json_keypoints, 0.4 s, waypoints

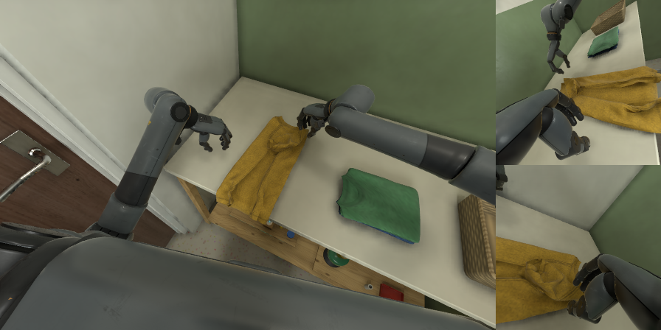R 634 -99 882, 0 0 -100, 82 57 0, 27, tips 17 26 123, 26 69 124, 6 69 124, -15 70 121. L 489 195 893, 0 0 -100, -50 86 0, 30, tips 17 -23 123, 26 -70 125, 6 -70 125, -15 -70 121. Base. Head 11 57. Camera 119 14 1401, 53 11 -84, 20 -98 0
{"right": {"points": [634.2, -99.3, 1001.8, 614.5, -112.8, 881.9, 653.0, -85.8, 881.8], "thumb": [17.1, 25.5, 123.3], "index": [25.5, 69.0, 124.1], "middle": [5.6, 69.2, 124.4], "ring": [-14.6, 69.5, 120.7]}, "left": {"points": [488.7, 195.0, 1012.8, 476.1, 216.4, 892.8, 501.2, 173.3, 892.8], "thumb": [17.2, -23.4, 123.4], "index": [25.6, -69.6, 124.7], "middle": [5.6, -70.1, 124.7], "ring": [-14.7, -70.3, 121.1]}, "base": [0.0, 0.0, 0.000], "head": [0.199, 1.002]}

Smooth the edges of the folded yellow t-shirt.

{"right": {"points": [636.2, -14.9, 984.6, 616.9, -28.4, 864.6, 655.6, -1.3, 864.6], "thumb": [17.2, 24.7, 123.3], "index": [25.7, 69.1, 124.0], "middle": [5.6, 69.3, 124.3], "ring": [-14.7, 69.4, 120.7]}, "left": {"points": [488.5, 194.8, 1013.0, 475.7, 216.6, 893.0, 501.2, 172.8, 893.1], "thumb": [17.0, -22.7, 124.0], "index": [25.2, -69.7, 124.7], "ring": [-15.1, -70.6, 121.2]}}
